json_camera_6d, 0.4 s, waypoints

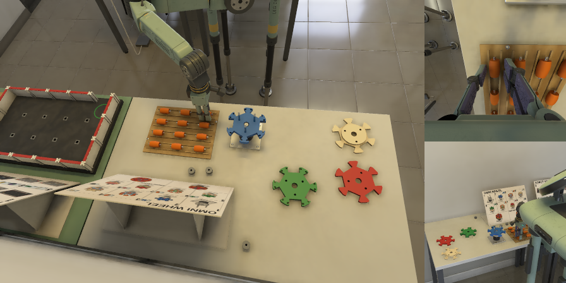R -24 -113 987, 12 47 88, -16 88 -45, 35. Base. Camera 838, -12 -47 -88
{"arm": {"position": [-0.024, -0.113, 0.987], "rotation": [0.980, 0.091, -0.178, -0.163, 0.879, -0.449], "gripper": 0.035}, "base": [0.000, 0.000, 0.000]}

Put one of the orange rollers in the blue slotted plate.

{"arm": {"position": [-0.024, -0.112, 0.989], "rotation": [0.979, 0.095, -0.180, -0.168, 0.878, -0.448], "gripper": 0.000}, "base": [0.000, 0.000, 0.000]}
